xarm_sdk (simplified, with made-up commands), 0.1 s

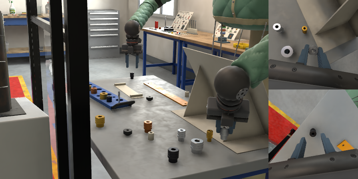R 487 -390 76, 0 0 -100, -80 61 0, 43. L 617 577 78, -35 -46 -82, -80 60 0, 25. Base. Camera 1263 1331 462, -40 -88 -27, -91 41 1
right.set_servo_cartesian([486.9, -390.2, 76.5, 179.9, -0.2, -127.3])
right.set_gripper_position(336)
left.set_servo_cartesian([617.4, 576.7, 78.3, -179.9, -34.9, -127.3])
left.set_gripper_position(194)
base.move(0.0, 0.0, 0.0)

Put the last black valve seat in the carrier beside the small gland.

right.set_servo_cartesian([486.0, -390.2, 76.8, 179.9, -0.1, -127.3])
left.set_servo_cartesian([622.9, 552.8, 124.9, -179.9, -35.1, -126.9])
left.set_gripper_position(100)
